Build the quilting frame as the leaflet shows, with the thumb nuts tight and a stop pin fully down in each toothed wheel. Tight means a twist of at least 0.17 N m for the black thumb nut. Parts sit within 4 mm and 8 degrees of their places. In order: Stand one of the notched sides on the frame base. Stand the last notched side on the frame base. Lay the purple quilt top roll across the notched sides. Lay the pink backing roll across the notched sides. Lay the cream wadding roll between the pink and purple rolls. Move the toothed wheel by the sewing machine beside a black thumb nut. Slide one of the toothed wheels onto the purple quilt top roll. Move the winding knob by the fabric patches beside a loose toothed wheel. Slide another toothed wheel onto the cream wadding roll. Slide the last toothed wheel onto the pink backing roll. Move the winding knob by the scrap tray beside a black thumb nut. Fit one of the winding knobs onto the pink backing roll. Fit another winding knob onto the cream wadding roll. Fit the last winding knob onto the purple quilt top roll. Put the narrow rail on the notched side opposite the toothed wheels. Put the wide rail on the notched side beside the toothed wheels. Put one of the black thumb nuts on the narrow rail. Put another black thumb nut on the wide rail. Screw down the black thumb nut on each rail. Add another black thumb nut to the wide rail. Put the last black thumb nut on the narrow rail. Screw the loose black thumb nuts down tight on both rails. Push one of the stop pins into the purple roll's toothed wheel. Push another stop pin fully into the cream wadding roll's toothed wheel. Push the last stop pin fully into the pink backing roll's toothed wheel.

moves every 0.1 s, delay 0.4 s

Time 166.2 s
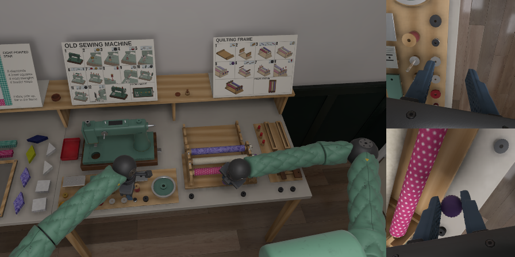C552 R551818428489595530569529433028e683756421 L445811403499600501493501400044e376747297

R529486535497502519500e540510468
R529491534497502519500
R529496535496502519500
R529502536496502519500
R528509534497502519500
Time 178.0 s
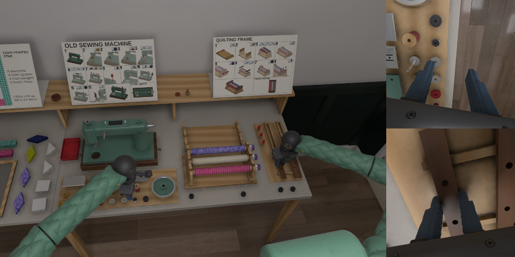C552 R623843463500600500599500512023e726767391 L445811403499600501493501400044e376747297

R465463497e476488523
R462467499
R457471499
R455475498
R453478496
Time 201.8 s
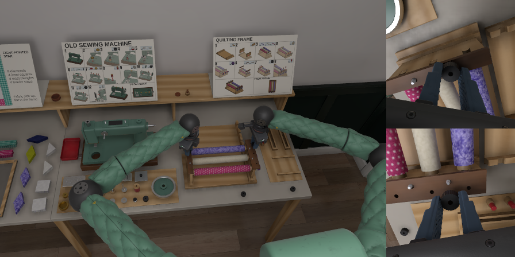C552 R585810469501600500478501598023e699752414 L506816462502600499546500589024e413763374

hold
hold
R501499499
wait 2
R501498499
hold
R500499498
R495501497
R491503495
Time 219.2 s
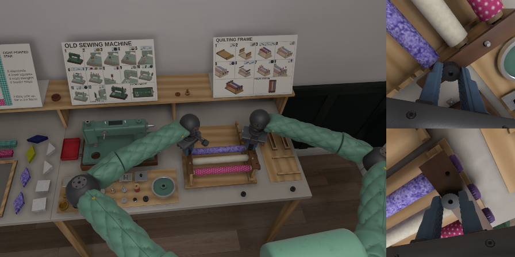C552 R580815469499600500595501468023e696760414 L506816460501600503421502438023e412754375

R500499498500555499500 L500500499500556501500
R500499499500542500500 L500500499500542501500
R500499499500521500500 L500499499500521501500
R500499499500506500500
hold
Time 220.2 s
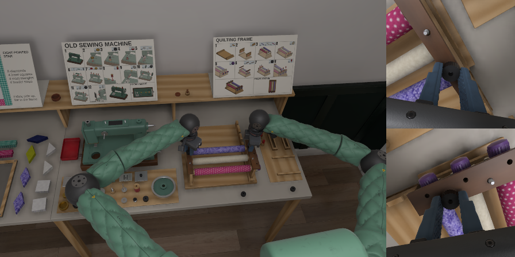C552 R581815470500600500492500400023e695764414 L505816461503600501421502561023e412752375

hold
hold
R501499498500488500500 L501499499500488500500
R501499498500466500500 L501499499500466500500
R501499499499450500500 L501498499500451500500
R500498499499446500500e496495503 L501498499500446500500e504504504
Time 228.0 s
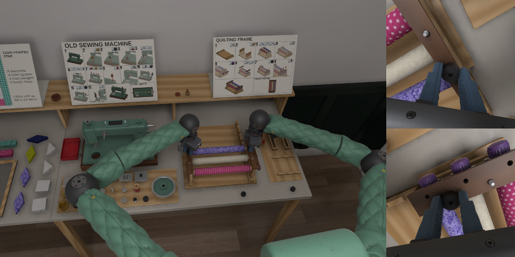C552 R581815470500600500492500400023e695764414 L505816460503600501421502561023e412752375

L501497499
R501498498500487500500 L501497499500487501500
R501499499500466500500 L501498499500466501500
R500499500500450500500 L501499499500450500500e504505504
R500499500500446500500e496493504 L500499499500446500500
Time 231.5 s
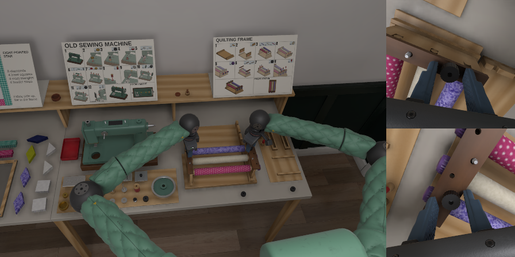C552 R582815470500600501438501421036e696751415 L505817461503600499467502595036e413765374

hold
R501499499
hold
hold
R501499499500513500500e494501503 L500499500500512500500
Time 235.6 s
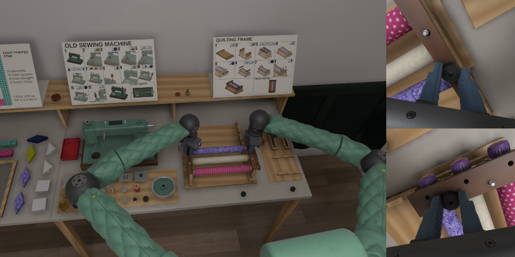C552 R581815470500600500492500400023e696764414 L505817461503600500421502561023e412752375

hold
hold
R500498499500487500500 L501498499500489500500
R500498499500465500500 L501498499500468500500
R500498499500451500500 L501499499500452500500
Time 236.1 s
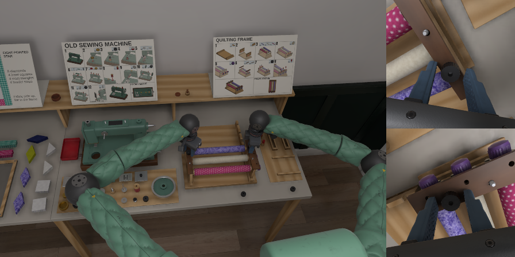C552 R581816470500600501491501400036e696764414 L505817461503600500420502560038e412752375

R500498499500446500500 L501499499500447500500
R500499500500445500500e496495503 L500499499500447500500
R501499500500444500500 L500498499500447500500
R501498499500444500500 L500498499500446500500
R501498499500445500500 L501498499500447500500e505503505
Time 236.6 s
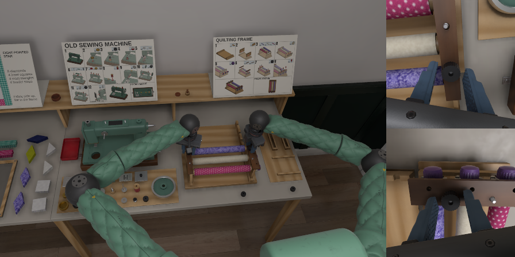C552 R581816469500600501543501410036e696763414 L505817460502600501401502514036e412753375

R501498499500445500500 L501498499500446500500
R501499498500445500500 L501498499500446500500
R500499498500444500500e495497503 L500498498500446500500
R500498499500445500500 L500499498500448500500
R500497499500446500500 L500499499500448500500
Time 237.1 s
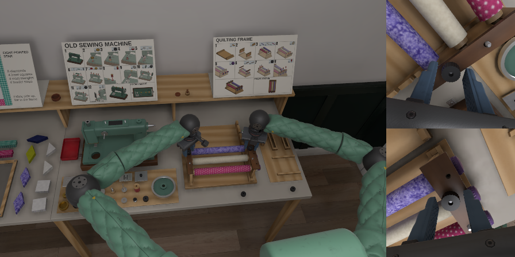C552 R580816468500600500600500490036e696760414 L506817460500600502434502425036e412754375

R500499498500445500500 L501499499500447500500
R500499499500445500500e495497503 L501498499500446500500e505504505
R500499500500446500500 L501499499500447500500
R500498500500445500500 L501498499500447500500
R501499499500445500500 L501499499500447500500
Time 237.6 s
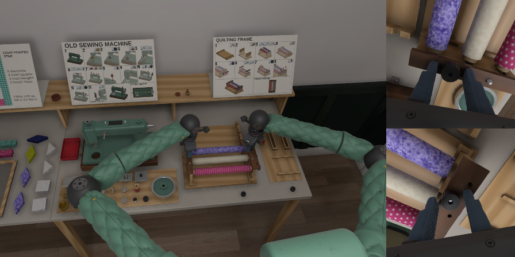C552 R581816467500600500568500574036e696757415 L507817460498600501517501401036e412756375

R501498499500445500500 L501498499500447500500
R501499499500445500500e495497503 L501499499500447500500e505505504
R501499499500445500500 L501498500500447500500
R501498499500446500500 L501497500500448500500
R501499499500446500500 L501498499500448500500
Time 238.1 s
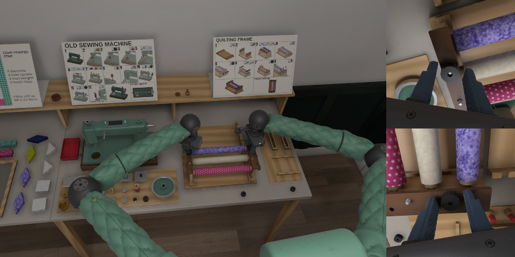C552 R582816468501600500462500593036e696755415 L507817461499600499595501470036e413758375

R501499500500445500500 L501499499500447500500
R500499499500445499500 L500500499500447500500e504506503
R500498499500444499500 L500499499500446500500
R500497499500445500500e495497503 L500498499500458500500
R501498499500446500500 L501499498500480500500
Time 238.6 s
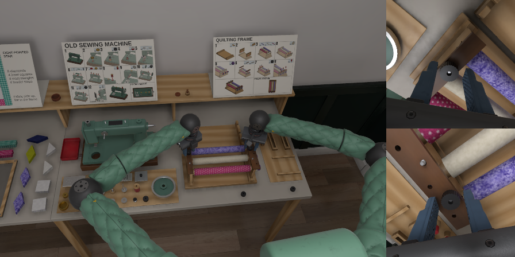C552 R583816469500600501401500517036e696753415 L506816462501600498578501563036e413761375

R501498499500457500500
R501499498500480500500 L500498499
R501499499500494500500
hold
R500499499500500500479 L501499499500500500479
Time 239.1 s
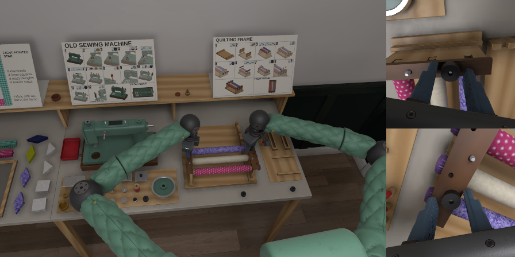C552 R582816470500600501434501425036e696750415 L506817462502600499520501598036e413763375

hold
hold
L500498499
hold
hold
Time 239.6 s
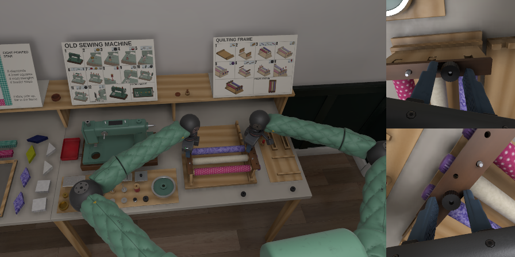C552 R582816470500600501442501418036e696750415 L506817462502600499521501598035e413763375

R501498499500513500500 L500498499500513500500
R501499499500535500500 L500498499500534500500
R501499499500549500500 L500498499500549500500
R501498499500554500500e495504503 L501498499500554501500e505495506
R501498499501555500500 L500498500500555501500
R501498499501555500500 L500497500500555500500
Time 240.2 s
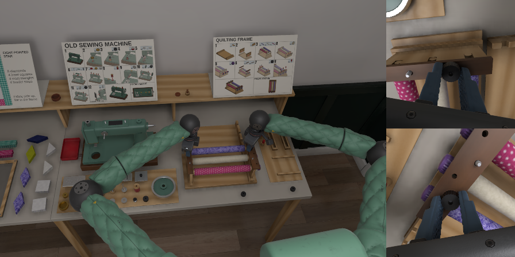C552 R582816470500600501436501423023e696751415 L506817462502600499528501596024e413763375

R501498499500555500500 L500498499500554500500
R500498499500555500500 L500498499501555501500
R500498499500554499500e493504503 L500498499501555501500e504496505
R500498499500555500500 L500497499500555500500
R500498499501556500500 L500497499500556500500
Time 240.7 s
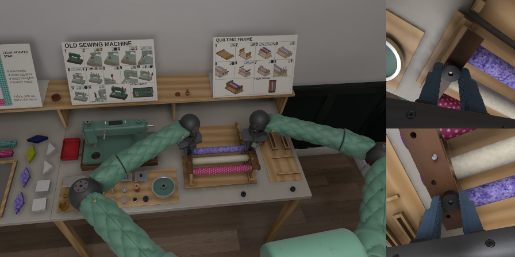C552 R583816469500600501400500509023e696752415 L506817462500600498595500531024e413760375

R500498499501555500500 L501498498500555501500
R500498499501556500500e495505502 L501498498501555501500e504497505
R500498499501555500500 L501498499500554500500
R500498499501555500500 L500498499500555500500
R500498499501554501500 L500497499500555500500
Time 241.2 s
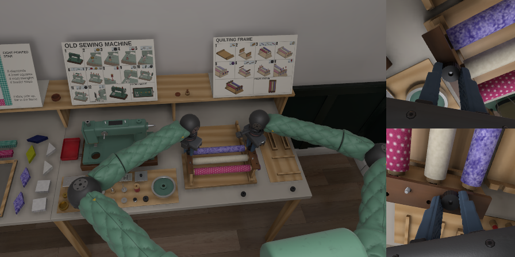C552 R582816468501600500456501590023e696754415 L507817461499600499576500436024e413758375

R501498498501554501500 L500498499500554500500
R501499498500556500500e496506501 L501498499500555500500e503496505
R501499499500554500500 L501498499500554500500
R501499499500554500500 L500498499500555500500
R501499499500556500500 L500498498500557500500
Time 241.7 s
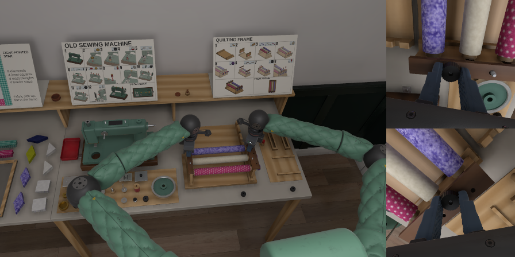C552 R581816468501600499554500584023e696757415 L507817460499600502485501401024e412756375

R501499499500555500500 L501499498500556500500
R501499499500555499500e495505502 L501499498500544501500
R501499499500555499500 L501499499500522501500
R501499499500556500500
R500499499500556500500 L500498499500501500500
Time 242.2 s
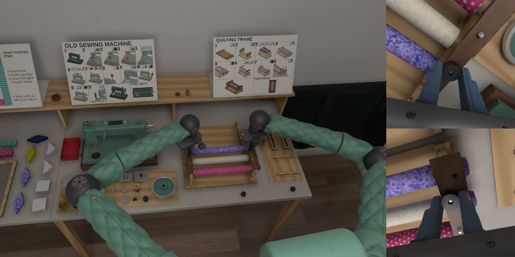C552 R580816468499600499600501498023e696759414 L506817460501600502408502461025e412754375

R501499500500555500500
R501499500500556500500
R500499499500544500500
R500499499500522500500
hold
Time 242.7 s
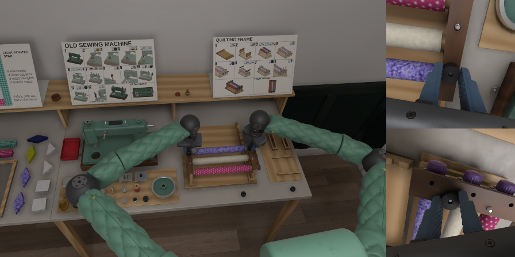C552 R580816469499600500550501414023e696762414 L506817460502600502400502500023e412754375

hold
R500499500501501500515 L501498500500510500500
R500499500501501500513 L501498500500518500500
L501498499500514500500
R500498499500500500500
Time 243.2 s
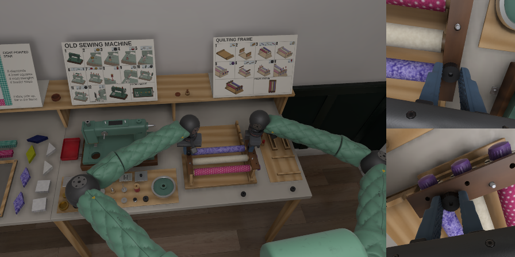C552 R581816470500600500493500400023e696765414 L506817460502600502400502500023e412754375

R501498498
R501498498500497500500e495498503
R500499498500484500500
R499498499500470500500
R500498499500464500500
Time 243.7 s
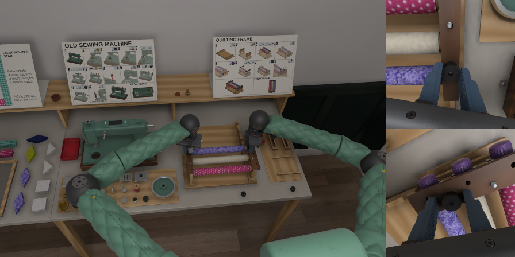C552 R581816470500600501492501400036e696765414 L506817460502600501401502516024e412754375

R500498499500463500500
R500499498500462500500
R500499499500464500500
R501498499500478500500
R501498499500493500500
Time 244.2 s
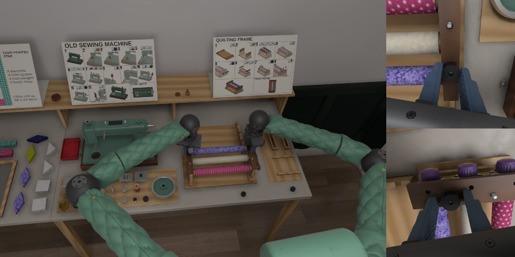C552 R580816470500600500529501404036e696763414 L506817460502600502401502516023e412753375

hold
R500498499500500500479
hold
hold
hold
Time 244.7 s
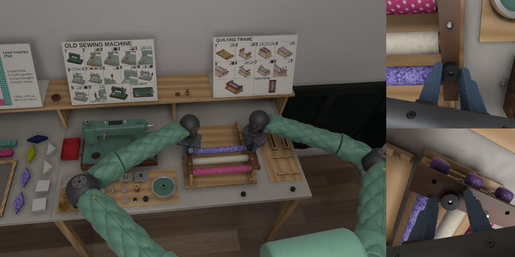C552 R580816469500600500570500428036e696762414 L506817460502600502401502516023e412753375

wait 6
R501499499500502500500
R501499499500512500500
R501499499501521500500
R501498499501516500500e496501502
hold
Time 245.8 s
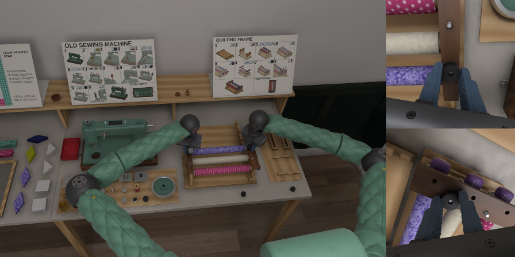C552 R580816469500600500570500429024e696762414 L506817460502600502401502516023e412753375

hold
hold
R501498499500501500515 L500499499500501501514
R501498499500501500513 L500499499500501501513
hold
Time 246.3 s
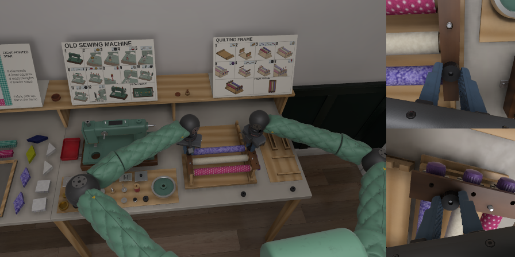C552 R580816469500600501554501416023e696761414 L506817460502600502401502516023e412753375

L500498499500500500500
R500499499
hold
L501499499
hold
hold
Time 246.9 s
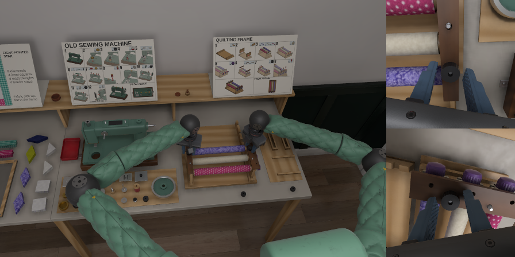C552 R580816469500600501553501415036e696761414 L505817460502600501401502517036e412753375

hold
R502490498500499500500 L501489498
R504482496500497500500 L503480496500499500500
R514481489500492500500 L514479489500497500500e507492508
R524486482500486500500 L527486480500494500500
R529492479500483501500 L537492473500493501500
R529499479499482500505 L540496470500493501506
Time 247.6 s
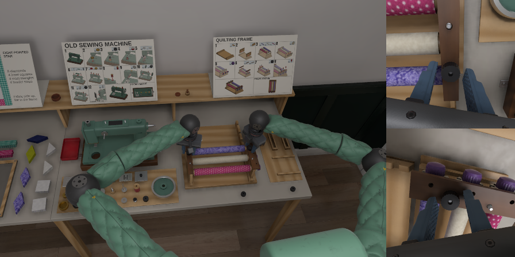C552 R581815469500600501553500415036e696761414 L506816460502600501401502517036e412753375

R529506481499481500500 L541502470500494500500
R529510482500481500504 L540507471500494499504
R530514481500482500500 L540510471500494500500
R530518480500482500500 L541510471500494500500
R531521478499482500500 L540512471499495500500e524511519
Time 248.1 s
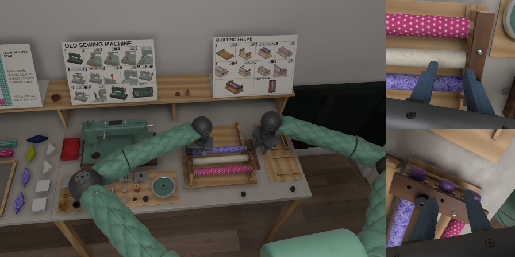C552 R590809462499600501570501429036e708758407 L517810451501600502400501508036e416750379

R531523477500481500500 L539516472499495499503e524512518
R530522479500482500500 L538518476500494499500
R530523479500482500504e521502477 L538521478500494500500
R530522477500482499500e521501476 L538524481500495500500
R530520474500482499500 L537526484500495500500
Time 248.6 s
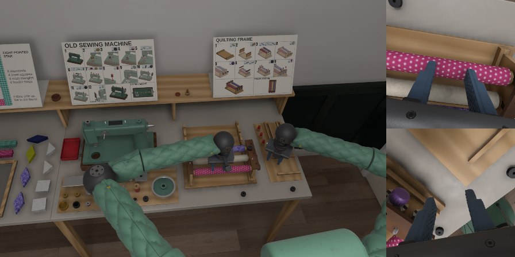C552 R608818450499600500592501460041e723760395 L542815435501600502400501496040e426755388

R528519472500482500500 L533527489500495500500
R525517473500484500500 L529527492500495499500
R519512478500487500500 L521523494
R512506486500492500500 L512515496500498500500
R506502493499496500500 L506507497
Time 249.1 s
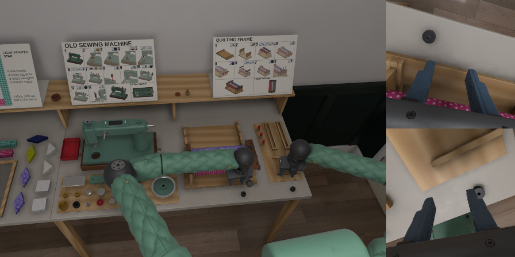C552 R625831438500600500600500493044e737761380 L563828424500600502401501486043e441763397

hold
hold
hold
hold
hold
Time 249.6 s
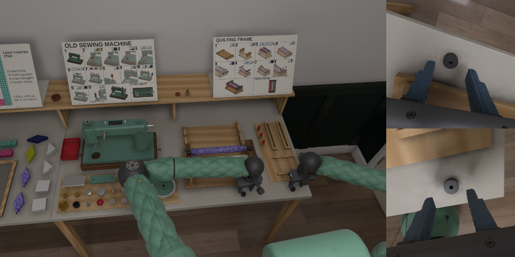C552 R635837428499600499599501514044e744761369 L573839421500600501402501480043e450770401

R498498499 L498499499
hold
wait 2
R500504500501500500497 L500504499501500500503
R501511501501500499494 L500511499501500500495
R500516502 L499515499
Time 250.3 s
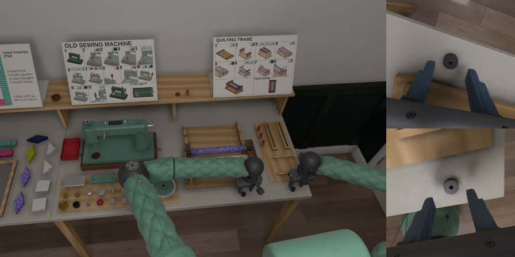C552 R634837429499600499599501514044e744761369 L573839421501600501402501480043e450771401

R499517502 L499515499
R500514501 L499512499
R500510500 L500509498
R500505499 L500505498
R499502499 L500502498
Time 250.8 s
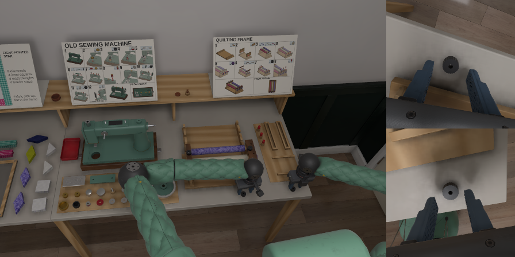C552 R635842429500600500599500514038e744763370 L573843421500600502402501480039e450773401

hold
hold
R499498499501500500477 L499499499500500500477
hold
hold
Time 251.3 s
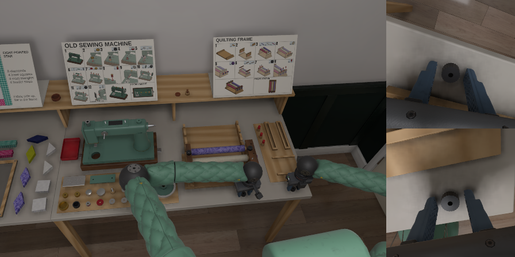C552 R635847430500600500599500514038e743765370 L573848421500600502402501480038e451775400

hold
hold
hold
R498491500500499500500e497495506 L497490497500498500500
R494482502500497500500e495494509 L492480494500496500490
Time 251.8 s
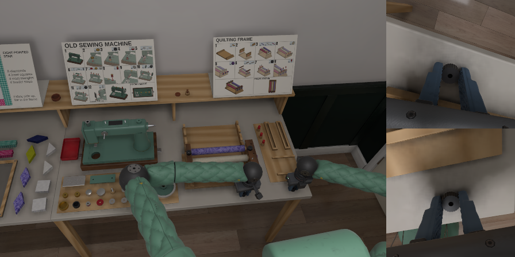C552 R635847430500600500599500514023e743765370 L573848421500600502402501480023e451775400

R484476507500494500500 L478473490500492499500
R473474511500490500500 L466472488500487499500
R466470515500488500500 L457471497500485500500
R465468517500487500500 L455470507500486501500
R465467515500487500500 L455468514500487501500
R466467512500487500500e473490532 L458468515499488500500
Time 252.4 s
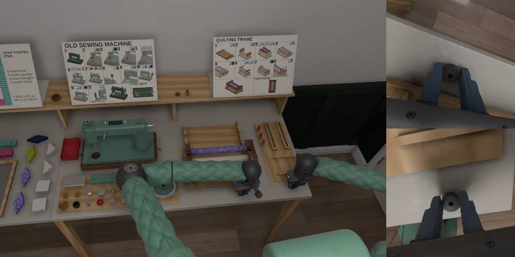C552 R633843431500600500599500517023e742763373 L571843420500600502403501476023e446773398

R466466512500487500500e473489531 L459469518500489500500
R465465513500487500500 L457470521500489500500
R462469514500486500500 L457473523500488500500
R461473515500485500500 L459476525500488500500
R460481514500485500500 L458479528500488500500e483486485
